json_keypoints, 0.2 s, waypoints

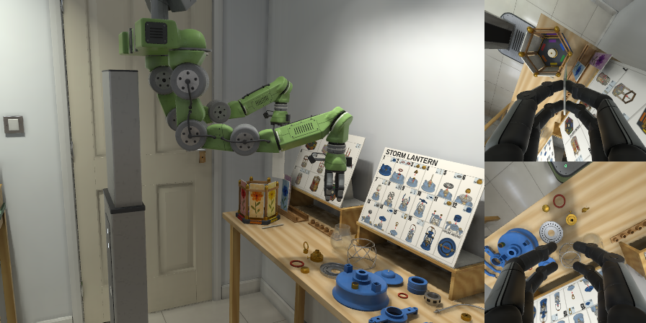R 521 -388 1051, 1 3 -100, 49 87 3, 24, tips 19 -20 146, 18 20 146, -18 20 146, -18 -20 146. L 591 124 1147, -3 -2 -100, 89 45 -3, 0, tips 18 5 146, 18 -7 146, -18 -6 145, -18 6 145. Base. Camera -288 -1466 1431, 39 90 -20, 92 -40 2
{"right": {"points": [520.1, -391.3, 1170.9, 510.6, -406.8, 1050.3, 532.1, -368.9, 1051.6], "thumb": [18.7, -19.6, 146.2], "index": [18.4, 20.0, 146.3], "middle": [-18.4, 20.0, 146.2], "ring": [-18.4, -20.4, 146.2]}, "left": {"points": [594.0, 125.8, 1267.2, 599.7, 128.4, 1147.0, 581.9, 119.4, 1147.6], "thumb": [18.5, 4.7, 145.6], "index": [18.4, -7.2, 145.7], "middle": [-18.4, -6.3, 145.5], "ring": [-18.4, 5.6, 145.2]}, "base": [0.0, 0.0, 0.000]}

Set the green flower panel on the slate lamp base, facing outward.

{"right": {"points": [520.2, -391.2, 1170.9, 510.6, -406.9, 1050.3, 532.3, -368.8, 1051.7], "thumb": [18.7, -19.7, 145.9], "middle": [-18.4, 21.0, 146.1], "ring": [-18.4, -20.5, 146.1]}, "left": {"points": [583.4, 136.1, 1271.7, 588.4, 137.2, 1151.4, 568.7, 134.3, 1152.2], "thumb": [18.4, -26.8, 123.3], "index": [18.4, 36.5, 110.3], "middle": [-18.4, 36.7, 111.5], "ring": [-18.4, -35.0, 111.4]}}
